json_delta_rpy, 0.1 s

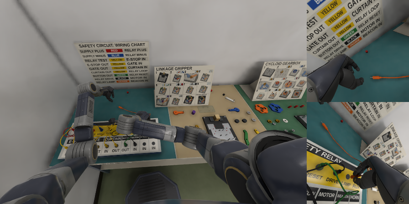R 429 -15 95, -8 -20 -98, 93 -38 0, 3, tips 15 36 124, 23 52 126, 6 57 126, -10 43 56, -22 42 51. L 665 175 104, -3 -12 -99, -98 20 0, 12, tips 15 -28 125, 15 -66 125, 6 -44 74, -10 -40 66, -21 -39 59. Base. Head -11 52. Camera 109 -14 708, 61 -12 -78, -19 -98 0

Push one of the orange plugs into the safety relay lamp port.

{"right": {"grip": 0.00}, "left": {"grip": 0.12}}
